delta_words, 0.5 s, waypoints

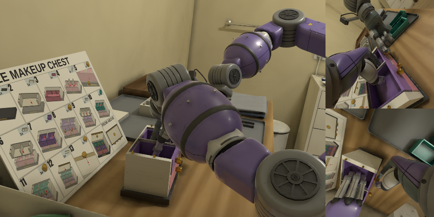R 92 340 738, -45 30 -84, 7 95 31, 2, tips 16 35 124, 17 58 125, 7 45 63, -10 43 56. L 22 340 709, -25 96 10, -30 2 -96, 30, tips 15 -25 124, 21 -70 125, 4 -69 125, -13 -70 122. Base. Camera 426, 3 32 95, 100 -9 0

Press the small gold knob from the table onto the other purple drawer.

R left 4 down 1 away 1 tipaway 0 close 2t501515495i501486495m500500500r500499501 L left 2 down 14 near 3 tipnear 1 open 1t500500500i501500501m500500500r500500500 B500500500
